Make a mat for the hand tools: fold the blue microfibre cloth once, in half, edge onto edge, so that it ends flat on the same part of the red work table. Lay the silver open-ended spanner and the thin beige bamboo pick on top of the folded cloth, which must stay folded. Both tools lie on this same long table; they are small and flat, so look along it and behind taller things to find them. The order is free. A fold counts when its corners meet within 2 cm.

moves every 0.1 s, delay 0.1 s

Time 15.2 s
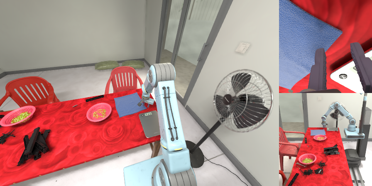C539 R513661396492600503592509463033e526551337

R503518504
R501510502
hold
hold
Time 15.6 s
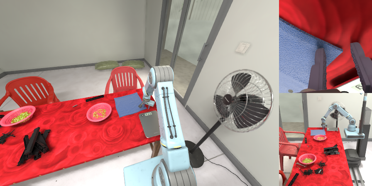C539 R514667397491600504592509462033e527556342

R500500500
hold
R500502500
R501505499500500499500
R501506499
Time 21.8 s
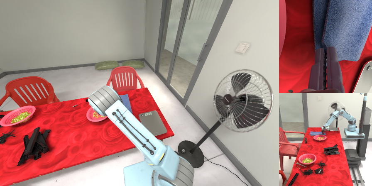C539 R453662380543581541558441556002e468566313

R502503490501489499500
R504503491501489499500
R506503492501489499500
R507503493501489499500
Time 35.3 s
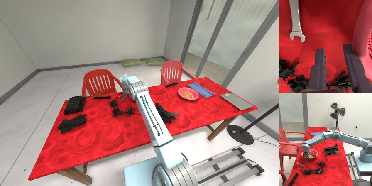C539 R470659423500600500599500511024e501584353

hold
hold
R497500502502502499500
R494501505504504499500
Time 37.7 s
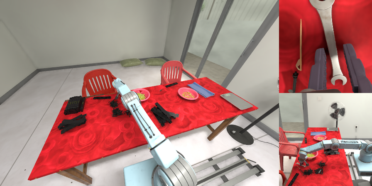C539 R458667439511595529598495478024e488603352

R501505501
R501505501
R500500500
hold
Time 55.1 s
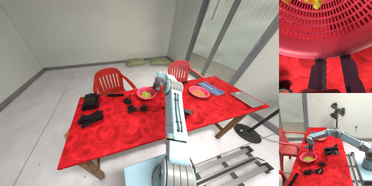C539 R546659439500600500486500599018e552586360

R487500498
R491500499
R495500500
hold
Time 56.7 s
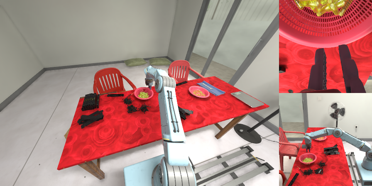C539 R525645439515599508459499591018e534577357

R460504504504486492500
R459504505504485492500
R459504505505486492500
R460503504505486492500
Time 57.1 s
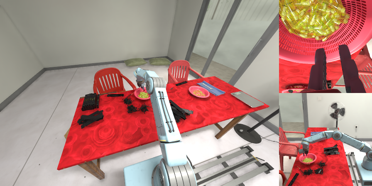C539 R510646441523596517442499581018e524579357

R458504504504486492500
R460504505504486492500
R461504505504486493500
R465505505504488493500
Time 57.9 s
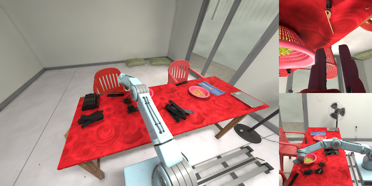C539 R481653446531587538417506556018e502592356

R507520509
R508520509
R507518508
R505514506
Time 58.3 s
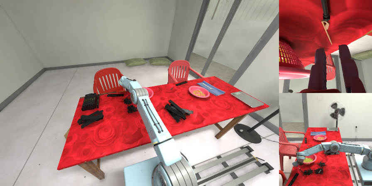C539 R483661450532587539417506555018e502600359

R503508504
hold
hold
hold
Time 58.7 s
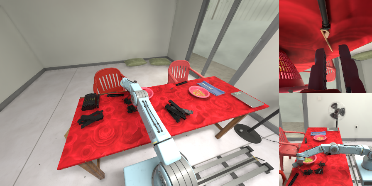C539 R485665452532587539417506555018e503605360

R500502500
R500504501500499500500
R500505502
R501505502
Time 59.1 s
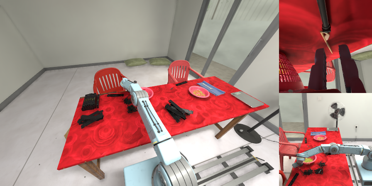C539 R485667452531587539416506554018e503606360

R501505502
R502505503
R502505503
R500500500
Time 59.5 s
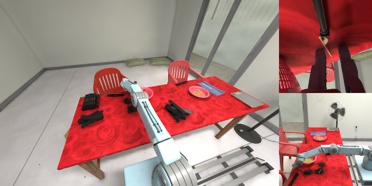C539 R485668453531587539416506554017e502609361

hold
hold
hold
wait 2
R501500500500500500482
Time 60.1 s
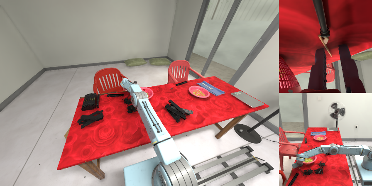C539 R485668453531587539416506554018e502608360

hold
hold
hold
hold
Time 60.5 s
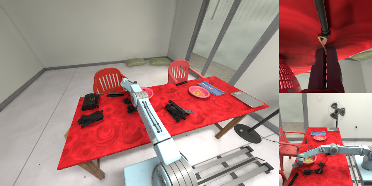C539 R485668453531587539416506554002e503608360

hold
R499499499
R497492496
R494482492
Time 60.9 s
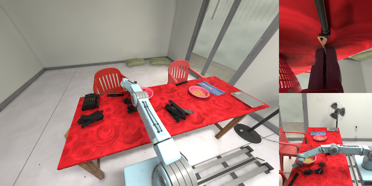C539 R485667452531587539416506554002e503607360

R492468486
R493460480
R502455477500500500500
R513459477
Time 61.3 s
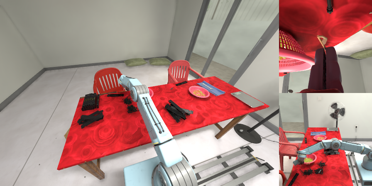C539 R483650444531586540416506554002e504586355

R518469482
R516479487
R510490493
R503496498
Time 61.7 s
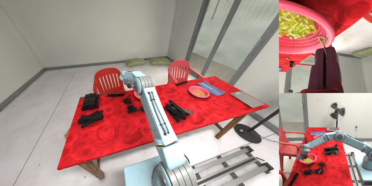C539 R489641438531586539416506554002e508573350

hold
hold
hold
B501497500
B500491500
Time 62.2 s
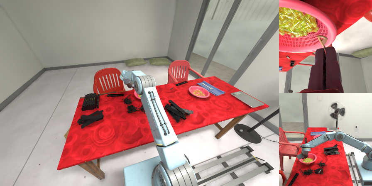C539 R489640438531586539416506554002e509572350

B499484500
R501499499 B501478500
B501471500
B499465500
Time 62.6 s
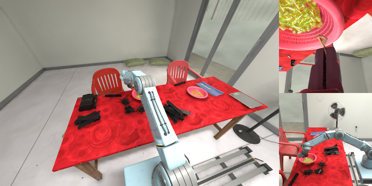C539 R489640438532586539416506554002e508572349

B499460500
B501454500
B501449500
B499445500
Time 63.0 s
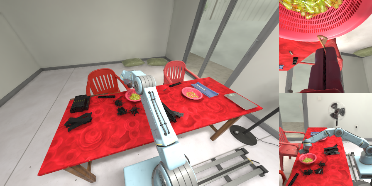C539 R489640438531586539416506554002e509572349

B499441500
B501439500
B501436500
B499433500
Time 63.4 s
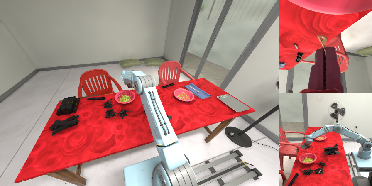C539 R489640438531586539416506554002e509572349

B499432500
B501431500
B501430500
B499432500
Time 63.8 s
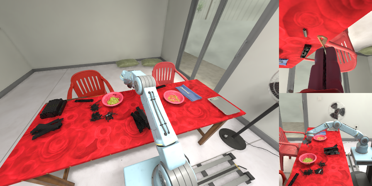C539 R489640438531587539416506554002e505572348

B499432500
B501435500
B501437500
B499439500
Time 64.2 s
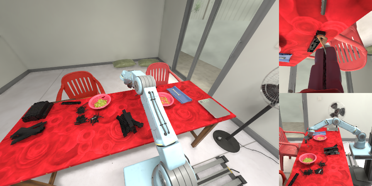C539 R489640438531587539416506554002e509572349

B499443500
B500447500
B501452500
B500458500
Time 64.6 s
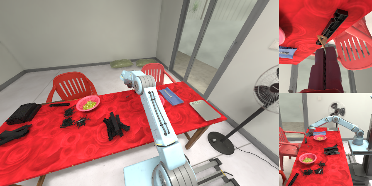C539 R489640438531587539416506554002e509572350

B499463500
B500469500
B501475500
B500482500
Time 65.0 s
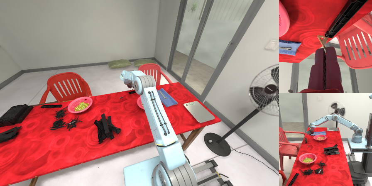C539 R489640438531587539416506554002e508572349

B499488500
B500495500
hold
hold
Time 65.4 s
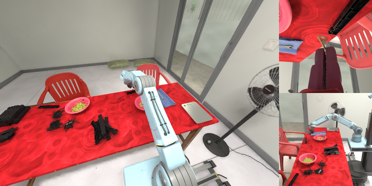C539 R489640438531587539416506554002e509572349

hold
hold
R508501497
R518503494
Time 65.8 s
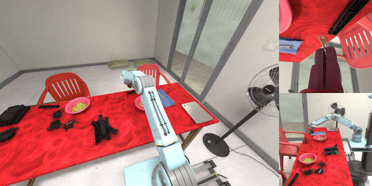C539 R489640438531586539416506554002e509572349

R532504491
R541506488
R547506486
R550507485
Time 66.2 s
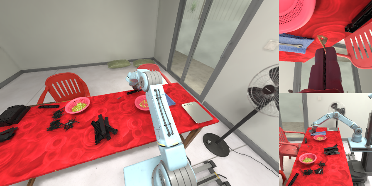C539 R504643434532586539416506554002e516565347

R549507484
R549507484
R550507484
R550508485
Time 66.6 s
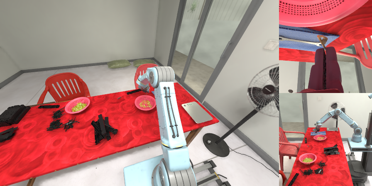C539 R526646427532586540416506554002e528557343

R550508485
R550507485
R550507485
R549507486
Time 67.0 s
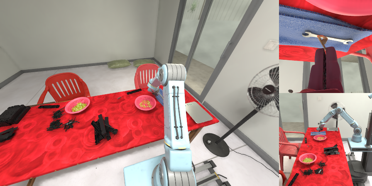C539 R551650420532586539416506554002e541552339

R547509486
R543512487
R530519492
R518525497
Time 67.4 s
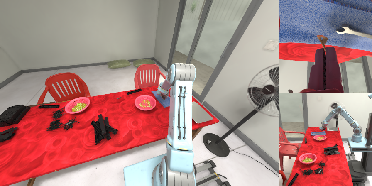C539 R568654415532586539416506554002e548551338

R508525500
R504520501
R502515500
R500511500
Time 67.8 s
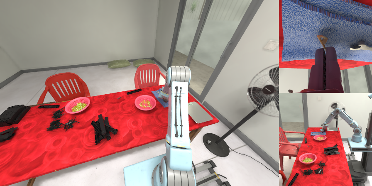C539 R572664415532586539416506554002e547557344

R499505500
hold
hold
hold
R500500500500501500510
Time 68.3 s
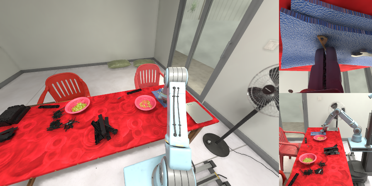C539 R572666415532586539416506554002e545558345

R500500500500501500508
hold
hold
R500499500
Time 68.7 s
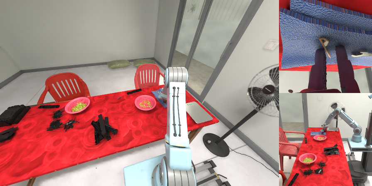C539 R572666415532586539416506555014e545558345

R500495500
R501488499
R500479499
R498471498500499501505
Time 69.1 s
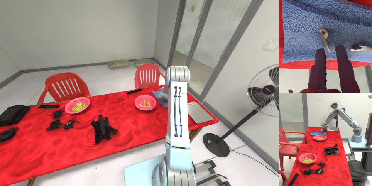C539 R572662415532586539416507554014e547557344

R494464492497499504500
R491461484495499506511
R490464477493499508500
R489472475492499510505
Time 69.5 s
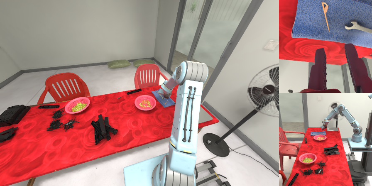C539 R569646410526590535415504553027e555547333

R491480480493499508500
R493487486495499506500
R496494493
hold
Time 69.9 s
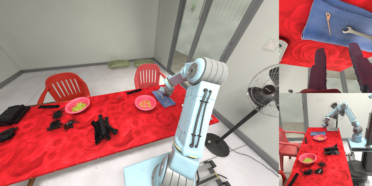C539 R565639401516595527414499552031e562541323

R500500500499500500500
hold
hold
hold
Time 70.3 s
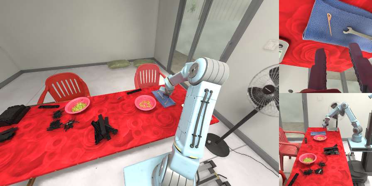C539 R565638401516595526414500551031e563541323

hold
hold
hold
hold
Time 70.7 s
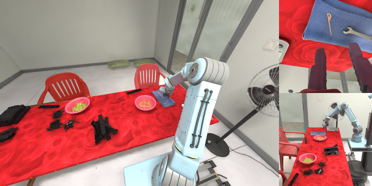C539 R565638401516595526414500552031e563541323

hold
hold
